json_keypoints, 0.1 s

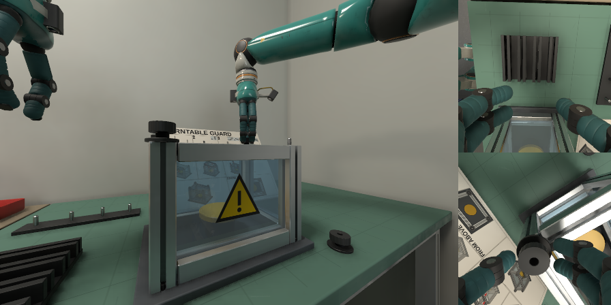R 576 -198 213, 0 0 -100, -94 34 0, 38, tips 0 -28 145, 12 27 147, -12 27 146. L 448 172 237, 0 0 -100, 99 13 0, 43, tips 0 31 145, 12 -30 146, -12 -30 146. Base. Head -17 0. Camera 187 -27 174, 96 -30 0, -30 -96 0
{"right": {"points": [576.7, -198.2, 333.5, 603.6, -207.9, 213.4, 549.2, -188.2, 213.6], "thumb": [0.0, -28.1, 145.3], "index": [11.5, 26.9, 146.9], "middle": [-11.5, 26.8, 146.4]}, "left": {"points": [448.2, 172.2, 356.7, 479.2, 176.2, 236.6, 416.4, 167.7, 236.8], "thumb": [0.0, 30.6, 145.3], "index": [11.5, -29.9, 146.1], "middle": [-11.5, -29.8, 146.3]}, "base": [0.0, 0.0, 0.000], "head": [-0.300, 0.000]}

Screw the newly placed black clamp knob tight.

{"right": {"points": [576.8, -198.1, 333.5, 605.2, -195.3, 213.4, 547.6, -200.9, 213.6], "thumb": [0.0, -28.8, 145.2], "index": [11.5, 27.0, 146.9], "middle": [-11.5, 26.7, 146.4]}, "left": {"points": [448.0, 172.2, 357.1, 479.2, 176.1, 237.0, 416.2, 167.6, 237.2], "thumb": [0.0, 31.3, 145.1], "index": [11.5, -29.2, 146.0], "middle": [-11.5, -29.1, 146.2]}, "base": [-0.1, 0.0, 0.000], "head": [-0.297, 0.000]}
